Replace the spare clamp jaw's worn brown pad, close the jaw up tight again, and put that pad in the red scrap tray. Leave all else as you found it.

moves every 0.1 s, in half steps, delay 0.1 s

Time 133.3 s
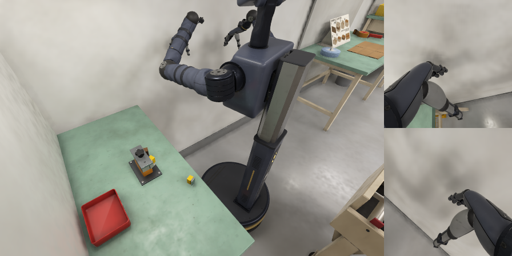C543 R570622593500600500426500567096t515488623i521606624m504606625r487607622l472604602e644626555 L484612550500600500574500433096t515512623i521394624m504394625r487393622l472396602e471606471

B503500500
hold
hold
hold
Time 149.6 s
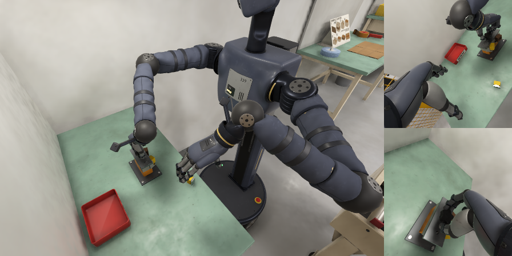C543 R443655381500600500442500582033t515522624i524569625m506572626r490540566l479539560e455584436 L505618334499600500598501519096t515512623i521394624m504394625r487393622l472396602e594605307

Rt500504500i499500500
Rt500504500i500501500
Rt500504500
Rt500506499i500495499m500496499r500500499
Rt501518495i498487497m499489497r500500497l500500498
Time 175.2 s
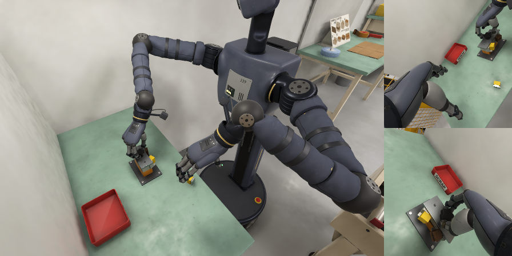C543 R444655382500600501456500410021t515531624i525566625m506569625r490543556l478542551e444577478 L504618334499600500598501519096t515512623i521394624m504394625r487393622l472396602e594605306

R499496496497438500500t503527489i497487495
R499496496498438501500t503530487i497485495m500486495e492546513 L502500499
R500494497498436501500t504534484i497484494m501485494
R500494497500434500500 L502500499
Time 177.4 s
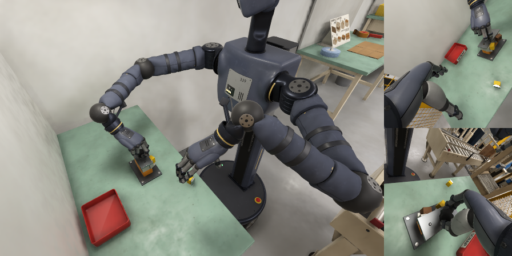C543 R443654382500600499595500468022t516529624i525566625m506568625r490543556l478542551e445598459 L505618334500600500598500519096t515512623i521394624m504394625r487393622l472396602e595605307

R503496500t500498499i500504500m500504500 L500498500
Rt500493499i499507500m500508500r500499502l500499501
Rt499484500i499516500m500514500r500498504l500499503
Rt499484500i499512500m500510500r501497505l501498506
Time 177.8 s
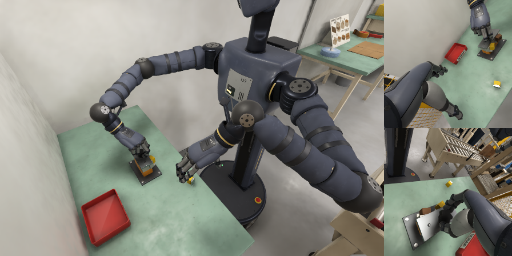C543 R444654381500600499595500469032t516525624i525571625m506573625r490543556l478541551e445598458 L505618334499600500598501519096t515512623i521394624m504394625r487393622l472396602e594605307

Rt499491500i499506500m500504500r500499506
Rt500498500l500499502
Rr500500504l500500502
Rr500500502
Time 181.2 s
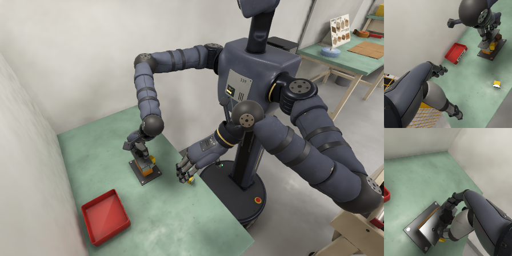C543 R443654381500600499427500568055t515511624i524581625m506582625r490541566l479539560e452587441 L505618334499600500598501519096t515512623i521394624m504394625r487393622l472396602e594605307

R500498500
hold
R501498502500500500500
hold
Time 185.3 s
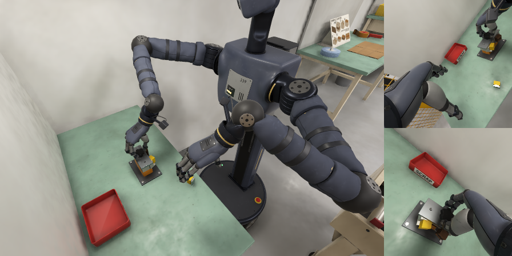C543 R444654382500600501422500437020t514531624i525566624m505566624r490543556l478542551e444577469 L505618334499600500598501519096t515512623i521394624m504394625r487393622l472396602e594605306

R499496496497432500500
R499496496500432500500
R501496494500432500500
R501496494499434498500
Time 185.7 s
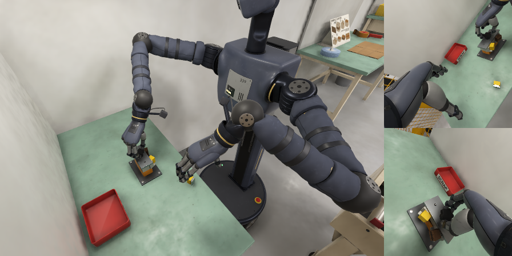C543 R444654382499600501462501408020t514531624i525566624m505566624r490543556l478542551e444577478 L504618334499600500598501519096t515512623i521394624m504394625r487393622l472396602e594605306

R501496494497438500500 L502500499
R502496493497438500500e493546510
R502494493499436498500t505533485i496485495
R502494493499434498500
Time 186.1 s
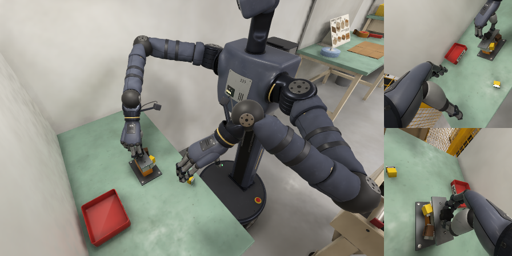C543 R444654382499600501507501400020t514531624i525566624m505566624r490543556l478542551e443581481 L505618335499600500598501519096t515512623i521394624m504394625r487393622l472396602e594606306

R504496492499432498500
R505496494499432498500 L502500499
R505494494499430498500
R505494494499430498500
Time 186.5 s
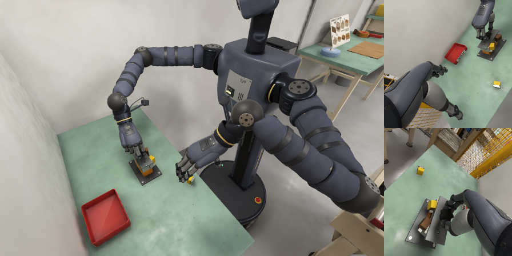C543 R443654382499600500548501412020t515531624i524566624m505566624r490543556l478542551e442592478 L504618335499600500598501519096t515512623i521394624m504394625r487393622l472396602e594606306

R505494494499430498500e507514438
R506494495500432500500
R505494494500432500500
R505494494500446497500
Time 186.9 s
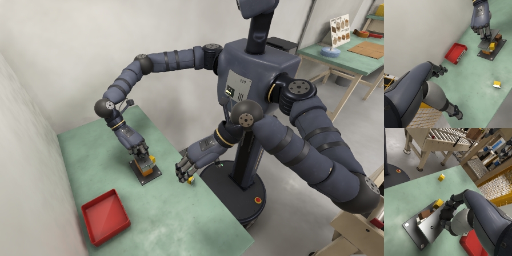C543 R443654382499600500587501451020t516531624i524566625m505566624r490543556l478542551e443596466 L504618334500600500598500519096t515512623i521394624m504394625r487393622l472396602e594606306

R506494495500472497500
hold
hold
hold
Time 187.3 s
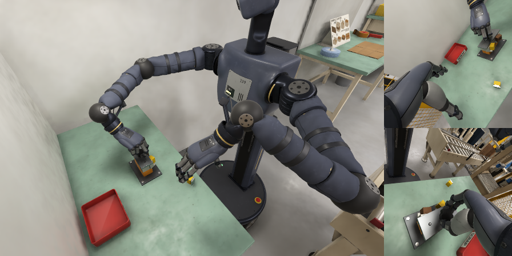C543 R443654382500600500595500468020t516531624i524566625m505565624r490543556l478542551e445598458 L504618334500600500598500519096t515512623i521394624m504394625r487393622l472396602e594606306

Rt500518494i498492498m501494498
Rt501500500i500499500m500499500
Rt500499500i500502500m500501500
R508494497t500498500i500503500m500503500
Rt500498500i499504500m500505500
Rt499491499i499508500m501510500r500499502l500499502
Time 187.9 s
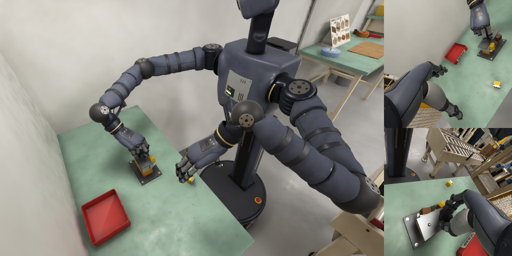C543 R444654381500600500595500468027t517526625i525569625m505567625r490543556l478542551e445598458 L504618334499600500598500519096t515512623i521394624m504394625r487393622l472396602e594606306

Rt498483499i499515500m501515500r501497503l500498504
Rt498482499i500511500m501511500r500498506l500499503
Rt499491500i500505500r500499504l501498503
Rt500499500l501498503
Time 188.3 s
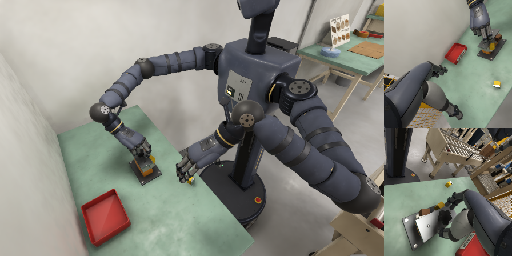C543 R444653381500600500595500468057t515510624i524582625m506581625r490540561l478540555e445598458 L505618334499600500598501519096t515512623i521394624m504394625r487393622l472396602e594606306

Rt500503501r500500502
Rr500500502l500500502
Rr500500502
Rr500500502l501500501
Rr500500502l501500502
R500502500r500500502
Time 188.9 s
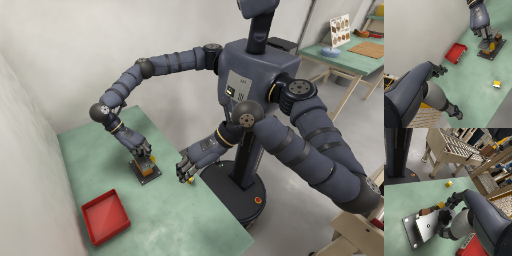C543 R444653381500600500595500468055t515512625i524582625m506582625r490540564l479538558e445598458 L505618334499600500598501519096t515512623i521394624m504394625r487393622l472396602e594606306

R501506502m501500501l500501501
R503506500500522500500
R501504502501562502500e486488565
R500500503500592503500
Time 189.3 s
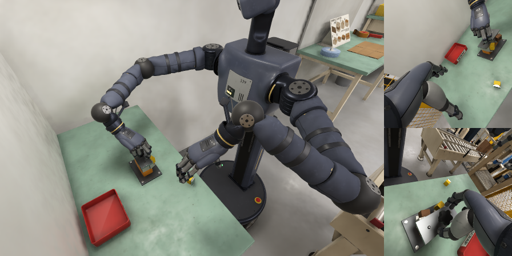C543 R444654381500600500590500457055t515512625i524582625m507582626r490540566l479539560e445598460 L505618334499600500598501519096t515512623i521394624m504394625r487393622l472396602e594606306

R498498504498602501500e486472592
R500498503497596500500
R502498499497584500500e499450550
R503498498497576500500e504434529
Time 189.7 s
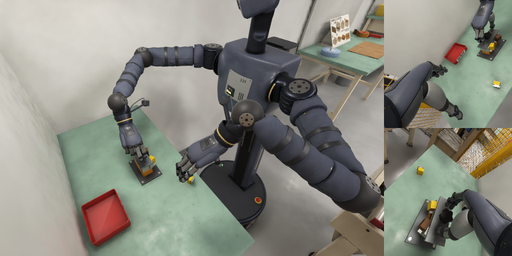C543 R444654381499600500541501409055t515512625i524582625m507582626r490540566l479539560e442592477 L505618335499600500598500519096t515512623i521394624m504394625r487393622l472396602e594605306

R502498499499568498500
R501498502499560498500
R501498502500556500500e513432483
R501500502500556500500
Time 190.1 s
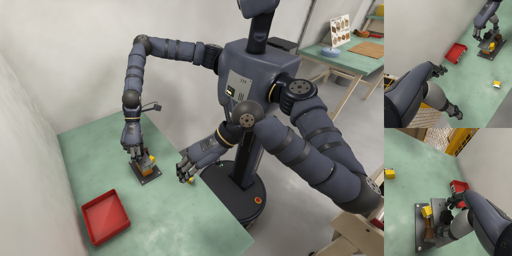C543 R444654381500600500494500400055t515512625i524582625m507582626r490540566l479539560e443580481 L505618334499600500598501519096t515512623i521394624m504394625r487393622l472396602e594606306

R502500499500560500500
R502502499500562500500
R499500498500564500500e501500474
R497500500500578500500
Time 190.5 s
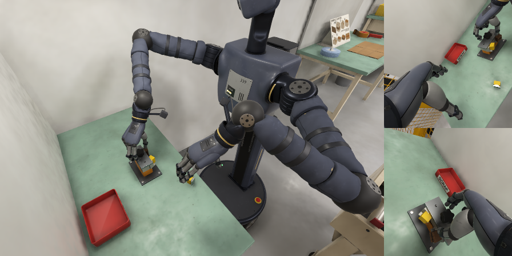C543 R444654381500600500452500412055t515512625i524582625m507582626r490540566l479539560e445572476 L505618334499600500598501519096t515512623i521394624m504394625r487393622l472396602e594605306

R499500498500592500500e507500438
R503500498500600500500
R502498496500604500500e518502413
R502500499500604500500
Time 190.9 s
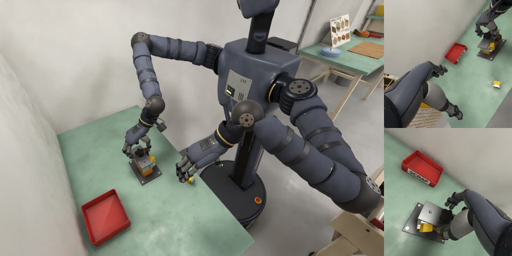C543 R444654381500600500408500461055t515512625i524582625m507582626r490540566l479539560e446573465 L505618334499600500598501519096t515512623i521394624m504394625r487393622l472396602e594605306

R500500500500602500500e525512412
R500502503502602499500
R500500500502604499500
R503502500502604499500e528532430
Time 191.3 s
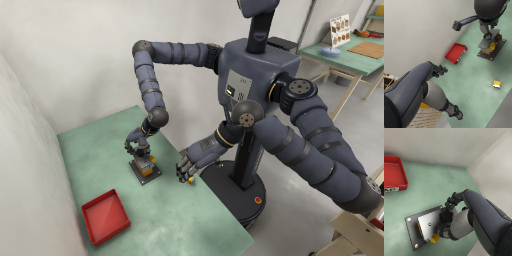C543 R443654381500600499406500535055t515512625i524582625m507582626r490540566l479539560e451575448 L505618334499600500598501519096t515512623i521394624m504394625r487393622l472396602e594605306

R502500499502600499500
R503500498502568499500
R505500496
R503500500500504500500
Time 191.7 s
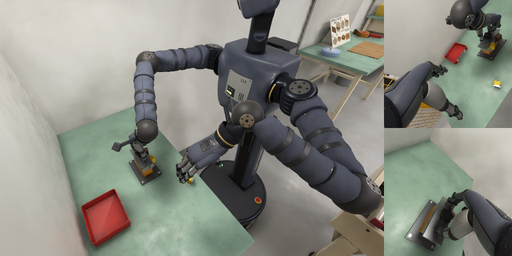C543 R444654381500600500442500581055t515512625i524582625m507582626r490540566l479539560e455582436 L505618334499600500598500519096t515512623i521394624m504394625r487393622l472396602e594605306

R501500502
hold
hold
Rt500502500i500497501m500497500
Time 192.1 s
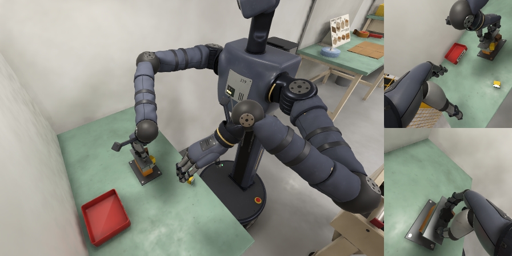C543 R444654381500600500442500581055t515512625i524582625m507582626r490540566l479539560e456582436 L505618334499600500598501519096t515512623i521394624m504394625r487393622l472396602e594605306

Rt500505500i500495501m500494500
Ri500495500
Rt500504500i500494500m500494500
Rt500504500i500494500m500494500
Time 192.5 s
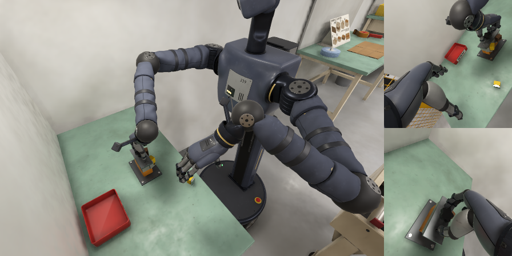C543 R444654381500600500442500581046t515516625i524577626m507576626r490540566l479539560e456582436 L505618334499600500598501519096t515512623i521394624m504394625r487393622l472396602e594605306

Rt500504500i500494500m500494500
Rt500504500i500494500m500499500
Rt500505499i499499499m500500499
Rt500505499
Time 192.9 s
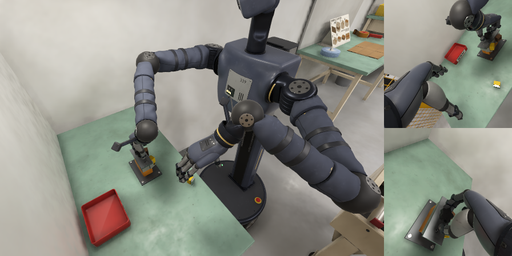C543 R444654381500600500442500581037t515520625i524571626m507573626r490540566l479539560e456582436 L504618334499600500598501519096t515512623i521394624m504394625r487393622l472396602e594605306

Rt500505500 L502500499
hold
Rt500503500i500501500
Rt500504500
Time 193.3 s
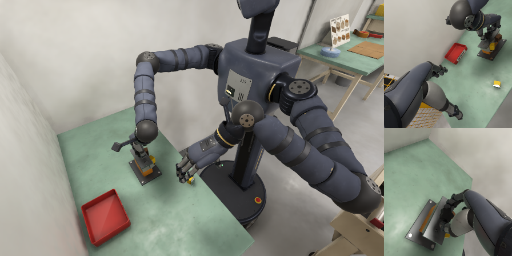C543 R444654381500600500442500581033t515525624i524573625m507574625r490540566l479539560e456582436 L505618334499600500598501519096t515512623i521394624m504394625r487393622l472396602e594605306

Rt500504500
L500500500
Rt499504500
hold
Rt500509497i499495499m500494498r500500499l500500499
Rt502521492i499488498m499488496r500500497l500500497
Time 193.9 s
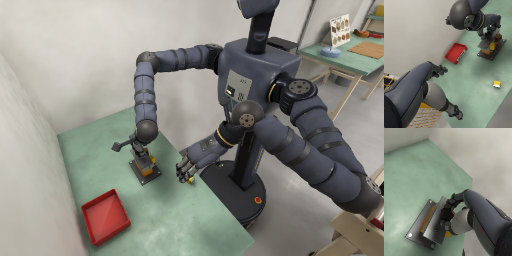C543 R444654381500600500442500581029t515530625i524574625m507574625r490540566l479539560e456582436 L505618334499600500598501519096t515512623i521394624m504394625r487393622l472396602e594605306

Rt502524491i499487498m499487496l501500497
Rr500500497
Ri498488497m500489497r500500497l501501498
Ri498488497l500500498
Rr500500497l500500498
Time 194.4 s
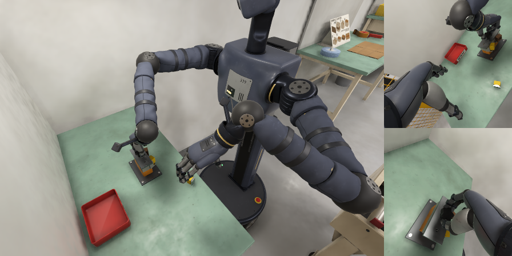C543 R444654381500600500442500581023t516532624i524571625m505570624r490540562l479540556e456582435 L505618334499600500598501519096t515512623i521394624m504394625r487393622l472396602e594605306

Rt502523491r500500497l500500498
R501498502
Rr500501497l500501498
hold
hold
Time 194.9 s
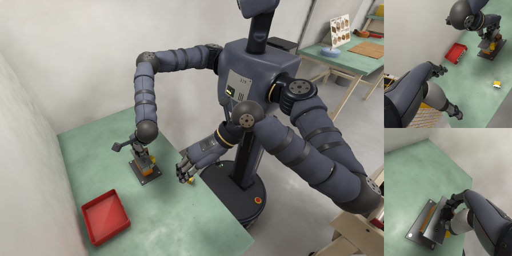C543 R444654381500600500442500581023t516532624i524571625m505570624r490540558l479540553e456582436 L505618334499600500598500519096t515512623i521394624m504394625r487393622l472396602e594605306

R500498503500472500500i498488497r500501499l500501499
R501496504500444500500
R501496504500434500500e484470536
R500496503500432500500t501524491i498487497m501490497r499502499
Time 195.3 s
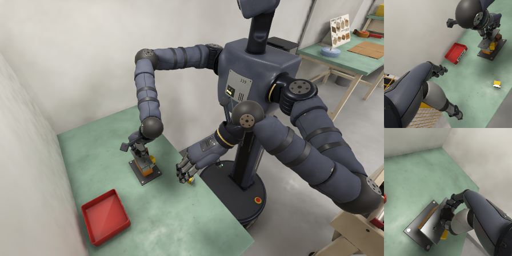C543 R444654381500600500423500564023t516532624i524571625m505570624r490541557l478541552e454580439 L505618334499600500598501519096t515512623i521394624m504394625r487393622l472396602e594605306

R500496503500432500500t502528488i497485496m501489496
R500496503500432500500t502526489i497486496l500501499e484478546
R500496503500432500500t502524490i497487497m501491497
R498496501500432500500t502527488i498485496m501489496
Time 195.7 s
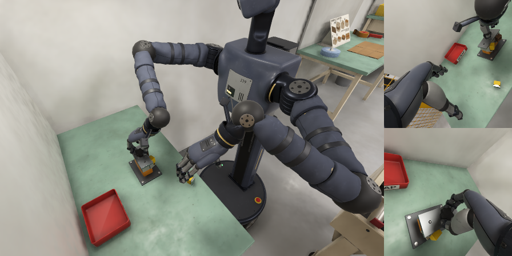C543 R444654381500600500402500518022t515533624i524571625m505569624r490543556l478542551e451575447 L505618334499600500598500519096t515512623i521394624m504394625r487393622l472396602e594605307

R498496501500434500500t503530486i497483495m500487495e484486556
R497496502498434501500t502527488i497485496m501489496
R496496501497432500500t503530486i497484495m500488495
R496494501499432498500t503531485m501486495e489494563
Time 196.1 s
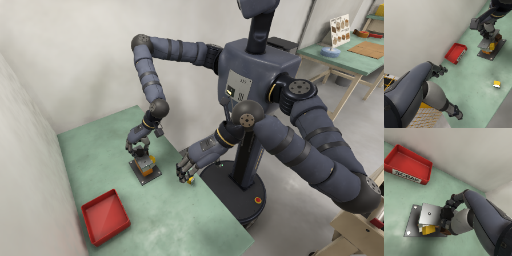C543 R445654382499600500405499469020t515534623i524569625m505569624r490543556l478542551e447573459 L505618334499600500598501519096t515512623i521394624m504394625r487393622l472396602e594606306

R494494499500432500500 L500500500
R496494498498432501500i497485496
R496494498498434501500m501487496e495496548 L500500500
R496494495499434498500 L500500500
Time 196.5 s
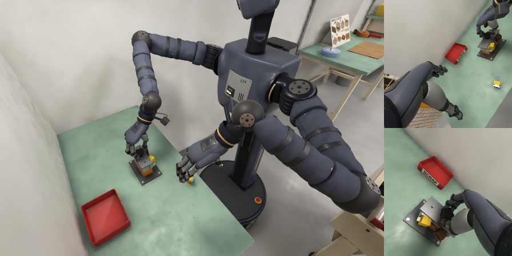C543 R444654382500600500428500431020t515534623i524568624m505569624r490543556l478542551e445573472 L505618334499600500598501519096t515512623i521394624m504394625r487393622l472396602e594606306

R496494495499432498500e496502532
R496494495499432498500e494516529
R498494494499436498500
R498492494497440500500e493540518
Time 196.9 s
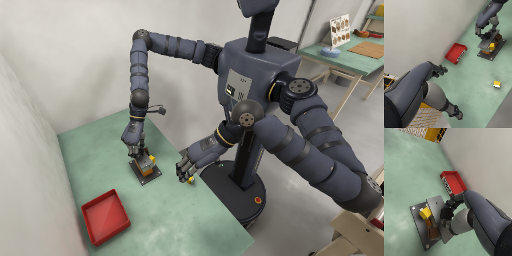C543 R444654382500600501475501403020t515534623i524568625m505569625r490543556l478542551e444574479 L505618334499600500598501519096t515512623i521394624m504394625r487393622l472396602e594605307

R500492493497440500500e489572518
R501492494499436498500
R501492494499434498500
R501492492499434498500
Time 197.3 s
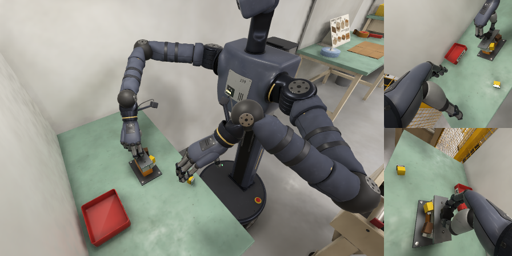C543 R443654383499600500514500401019t515534623i524568625m505569625r490543556l478542551e443585483 L504618335499600500598500519096t515512623i521394624m504394625r487393622l472396602e594605306

R501492492499432498500
R502492493499432498500 L502500499
R504492492500432497500
R505492494502432499500
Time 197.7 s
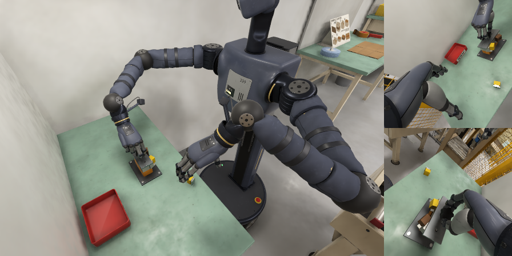C543 R443654382499600499560500420019t515534623i524568625m505568625r490543556l478542551e442595476 L504618334499600500598500519096t515512623i521394624m504394625r487393622l472396602e594605306

R507492492502432499500e511506430
R507492492500432497500
R508492494500448497500
R509492496500474497500
